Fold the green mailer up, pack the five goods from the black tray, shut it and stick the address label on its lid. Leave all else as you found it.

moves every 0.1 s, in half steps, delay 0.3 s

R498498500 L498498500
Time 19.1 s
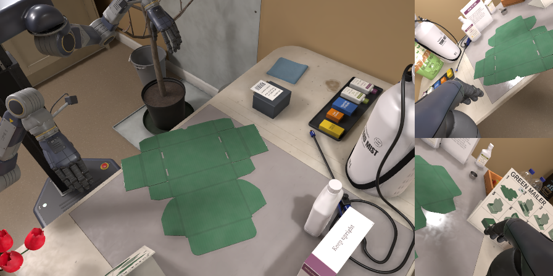C550 R399685381500600500567500426096t515488623i521606624m504606625r487607622l472604602e332691383 L447676525500600500432500574096t515512623i521394624m504394625r487393622l472396602e377677554

hold
B500501500
R496500500 L496498500 B500503500
B500505501
B501506501
B501507501
B501508501
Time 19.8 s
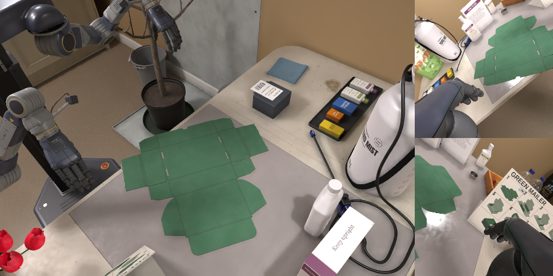C550 R400685382500600500568500426096t515488623i521606624m504606625r487607622l472604602e333691383 L448676526500600500433500574096t515512623i521394624m504394625r487393622l472396602e378677554

B501509501
B501509501
B501510501
B501510501
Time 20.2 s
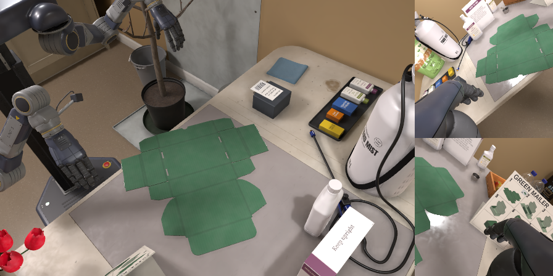C550 R403685384500600500568500426096t515488623i521606624m504606625r487607622l472604602e335691385 L451676528500600500432500574096t515512623i521394624m504394625r487393622l472396602e380677556

B501510502
B501510502
B500510501
B500509501
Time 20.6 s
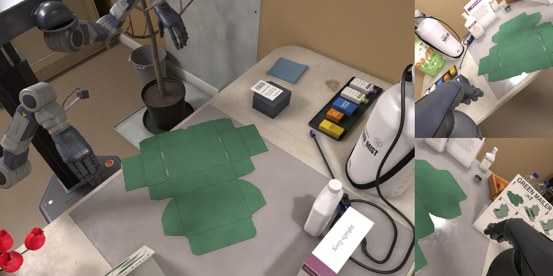C550 R407685387500600500568500427096t515488623i521606624m504606625r487607622l472604602e339691388 L454676531500600500432500573096t515512623i521394624m504394625r487393622l472396602e383677559

B501508501
B501507501
B501506501
B500504500
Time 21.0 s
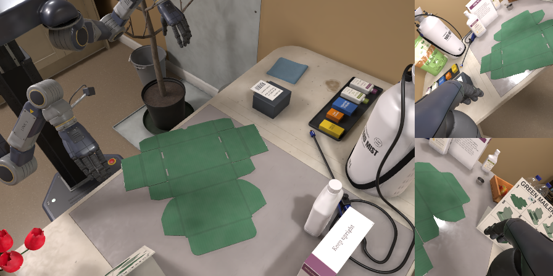C550 R410685390500600500568500427096t515488623i521606624m504606625r487607622l472604602e343691390 L457676535500600500432500573096t515512623i521394624m504394625r487393622l472396602e386677562

B500503500
hold
hold
hold
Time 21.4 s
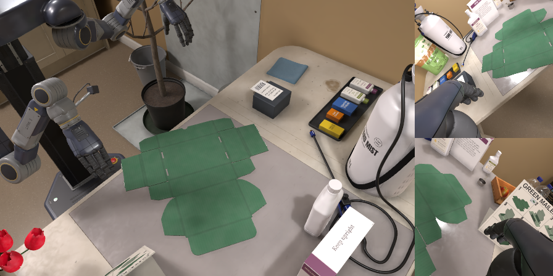C550 R412685392500600500568500427096t515488623i521606624m504606625r487607622l472604602e345691392 L459676536500600500432500573096t515512623i521394624m504394625r487393622l472396602e388677563

hold
hold
hold
hold
